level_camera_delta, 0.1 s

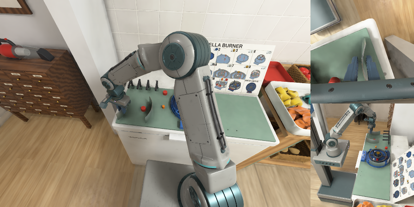R -182 603 431, 0 100 0, -91 0 42, 17. Base. Camera 661, 0 78 62, 100 0 0

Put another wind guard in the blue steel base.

R500499500500500500483
